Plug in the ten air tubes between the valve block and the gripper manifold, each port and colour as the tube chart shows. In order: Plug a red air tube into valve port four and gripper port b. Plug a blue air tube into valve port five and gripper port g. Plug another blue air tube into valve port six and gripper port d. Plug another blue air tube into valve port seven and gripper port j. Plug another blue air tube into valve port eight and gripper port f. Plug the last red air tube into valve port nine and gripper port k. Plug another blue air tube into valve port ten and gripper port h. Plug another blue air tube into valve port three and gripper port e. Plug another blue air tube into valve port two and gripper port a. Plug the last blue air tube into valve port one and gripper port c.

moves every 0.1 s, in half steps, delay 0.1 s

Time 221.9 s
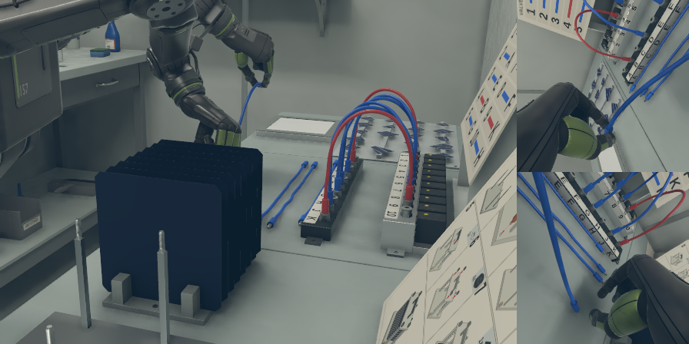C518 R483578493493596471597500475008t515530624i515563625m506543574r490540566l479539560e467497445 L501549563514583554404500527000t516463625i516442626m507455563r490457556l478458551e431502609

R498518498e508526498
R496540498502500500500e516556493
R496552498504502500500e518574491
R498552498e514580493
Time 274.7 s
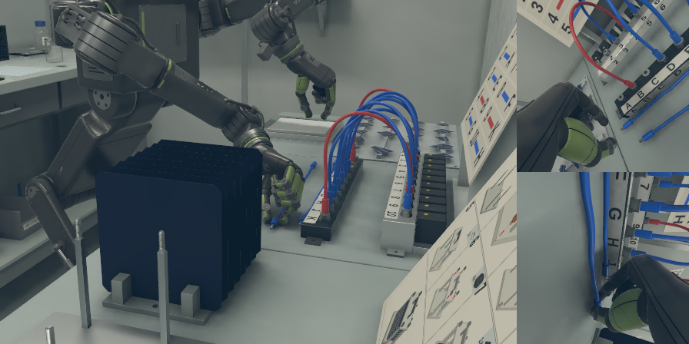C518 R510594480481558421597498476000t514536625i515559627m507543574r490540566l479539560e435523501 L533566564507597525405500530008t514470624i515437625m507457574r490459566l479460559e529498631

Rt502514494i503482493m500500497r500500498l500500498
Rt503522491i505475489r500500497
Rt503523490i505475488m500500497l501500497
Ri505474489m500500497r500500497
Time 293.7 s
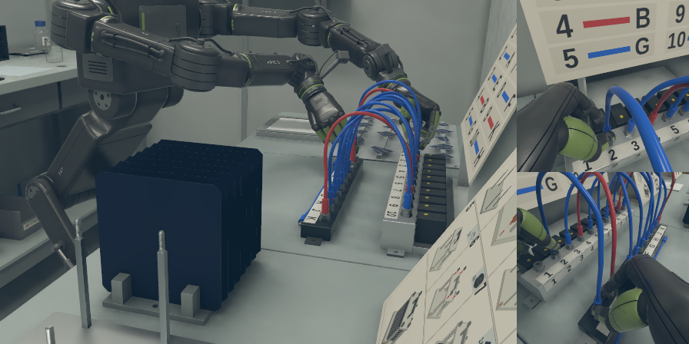C518 R554581557556583494498494400000t515537624i516556626m507545563r490543556l478542551e469537538 L584576539481580443406502534000t517462623i516442625m507455563r490457556l478459551e536523643

hold
hold
hold
R500510500 L494512500t502470484i507533482
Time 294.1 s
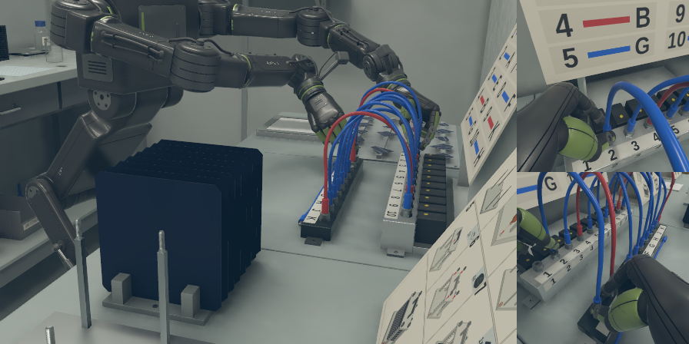C518 R554581557556582493498493400000t517538624i516557626m507545563r490543556l478542551e469538538 L584576539481580443406502534000t518462623i516442625m507455563r490457556l478459551e536523643

L494514502
R500514502 L494518502
R500520502 L494522502
R498524502e498524508 L494528502
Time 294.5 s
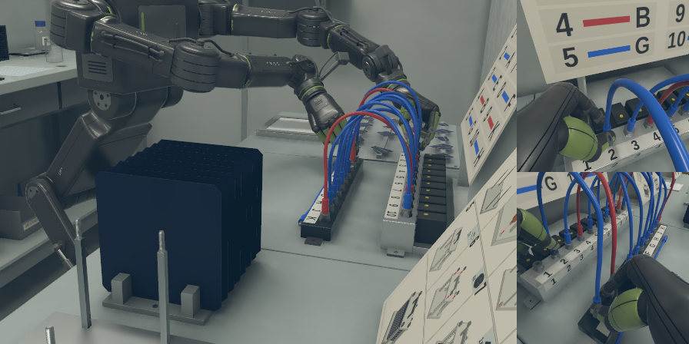C518 R554582557557582493498493400000t517538624i516557626m507545563r490543556l478542551e469538539 L583576539482580442406502533000t518461623i516442625m507455563r490457556l478459551e536524643

R498526502e496530508 L494530502
R500524502t503534483i508463479 L494532502
R500524502 L494526500
R500520502 L494524502
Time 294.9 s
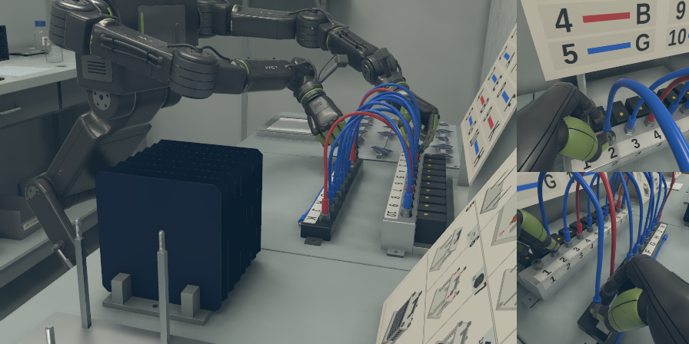C518 R554583557557582493498493400000t518538624i516557626m507545563r490543556l478542551e468541539 L583578539482580442406503533000t518461623i516442625m507455563r490457556l478459551e536525643

R500514502 L496518502
R500510500 L496512500
R500506500 L496508500
R500504500
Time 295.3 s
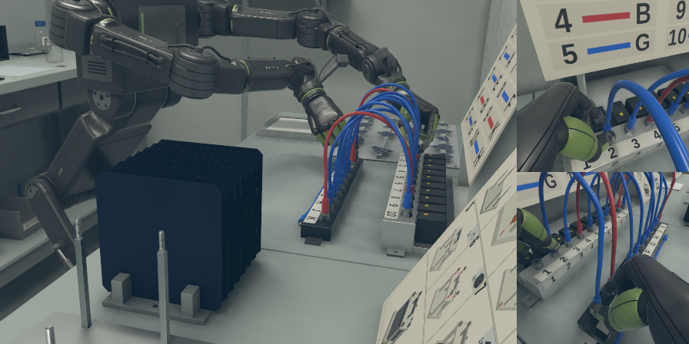C518 R554583557556583493498493400000t517538624i516557626m507545563r490543556l478542551e468541539 L583577539481580443406502534000t518462623i516443625m507455563r490457556l478459551e536524643

hold
hold
R500502502 L494504502
R500498500 L496498502
R500494500 L496494502
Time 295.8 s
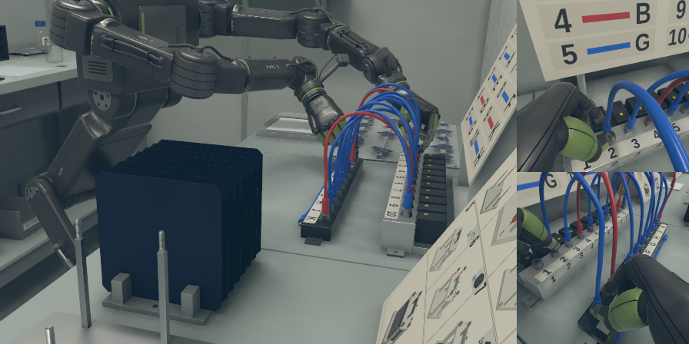C518 R554583557556583493498493400000t517538624i516557626m507545563r490543556l478542551e468541539 L583577539481580443406502534000t517462623i516442625m507455563r490457556l478459551e536524643

R498490500 L496490502
hold
hold
hold
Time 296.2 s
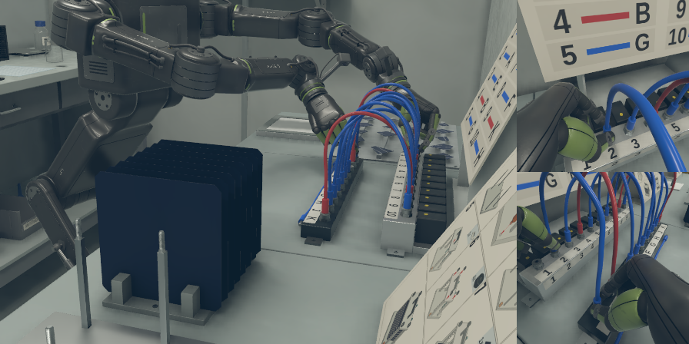C518 R554582557555583494498494400000t516538624i516557626m507545563r490543556l478542551e468540539 L583577539481580444406501534000t517462623i516442625m507455563r490457556l478459551e537523643

Rt502519493i504480492 Lt501483494i503518493
R498494500t501500500i500499500 Lt501500500i500501500
R496496500t500498500i498502500 L496494504t500502500i500498500
R490496500t500496500i494504499 L496496506t500504500i499496500
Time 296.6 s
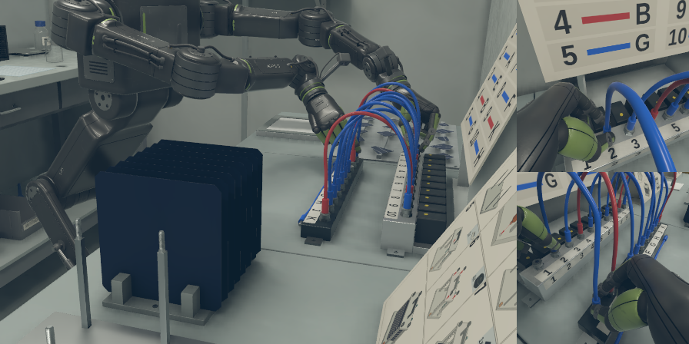C518 R554582557556583494498494400001t515536625i517559627m507545563r490543556l478542551e468540539 L583577539481580444406501534001t517464624i516440626m507455563r490457556l478459551e537523643

R474490501t501493500i498507499m500499503r500499502l500499501 L501492518502500500500
R458480502500498500500t500494500i498506499m500497504r500498505l501497503 L506484532506500498500t500502500
R446460501502492500500t499498500i499503499m500499506r500499504l501498505 L510464544512500495500t500502500m500501503r500501502l500501501
R442446493502486500500i500499500r500498506e471476441 L506446548520500493500t499502501m500500504r500502504l500501503e503452524
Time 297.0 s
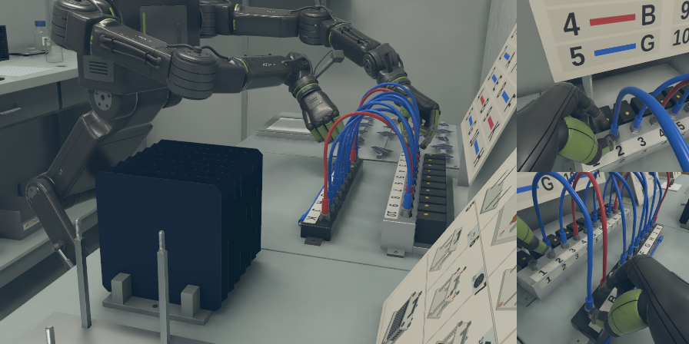C518 R548579558556583495500494400009t516530624i515565626m507543566r490542559l479540553e465540532 L585575545482582446406501533005t516466623i515438626m507455563r490457556l478459551e538520649

R440454469502484500500i500498500m500500503r500499505l500500502e456474426 L492438548526498493500t499502501m499501507r500502507l501503504
R441470443502482500500m500500502r500499504l500500502e438482415 L472440547530498491500m499500504l501501505
R442488421504480500500m500500502e417490408 L448448545534498490500t499501500m500502505
R445500409504480498500m499500502r500500502l500500502e401498411 L430456544534498490500m500501504r500500502l500500502
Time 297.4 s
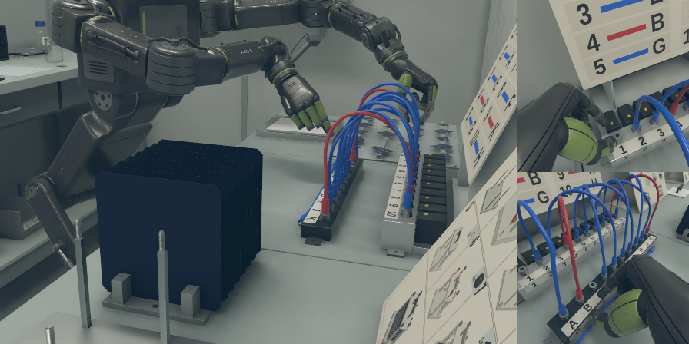C518 R536570549557582503512495401007t515531624i515564626m507543570r490540565l478539557e452536514 L583563556488592463405501532007t515469624i515437626m506456570r490459563l479461556e537506655

R447506404502482498500m499500502e394496419 L420462540534500490500r500500502l500500502
R445508403502482500500m500500502l500500502e386494430 L418470538534500490500
R447506402502482500500e381492440 L415488532534498490500m500500501l500500502
R449508404502482498500m500501502e384490454 L411504522534498490500r500501501
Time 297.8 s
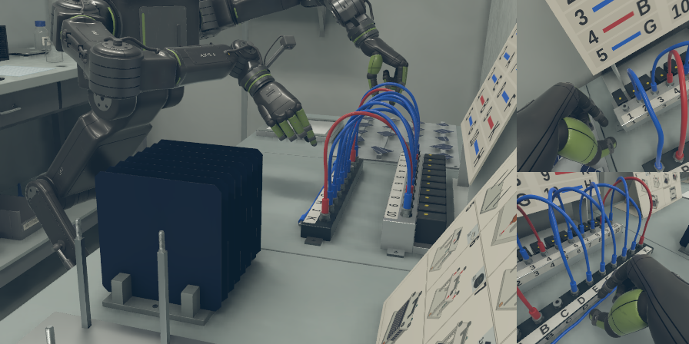C518 R525572529556582513526497404007t515531624i515563626m506542572r490540566l478539559e428534499 L566556565496599486405501531007t515469624i515437626m506457573r490459565l479461559e534494656

R459518404504480498500e392492467 L409522515534500492500
R471524403504480500500e409492478 L408530509534500492500
R485532405502482500500 L408534509532498490500
R494536412502484498500 L414532508530498491500
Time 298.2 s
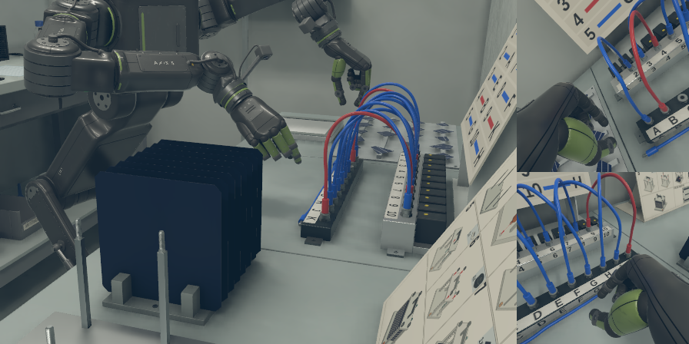C518 R517576508554581522540499408008t515531624i515563626m506543574r490540566l478539559e408533493 L547561569503599510405500530007t515469624i515437626m506457574r490460566l479461560e531490645

R499530434502488498500 L436524507524500495500
R500518458500492498500 L458516506516500497500
R501506482 L480508507
hold
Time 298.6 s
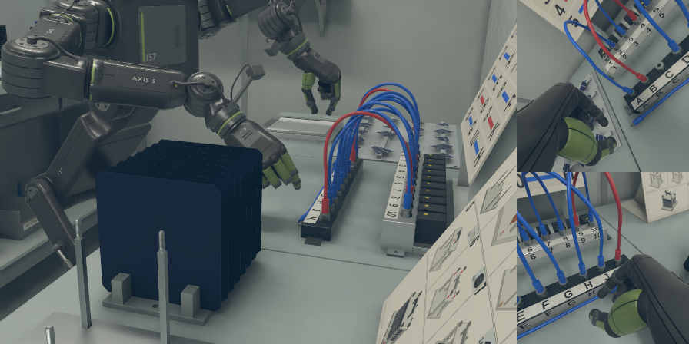C518 R517583495553580528548499412008t515531624i515563626m506543574r490540566l478539559e404533493 L535566571508597525404500530007t515469624i515437626m506457574r490460566l479461560e528489636

hold
hold
hold
hold
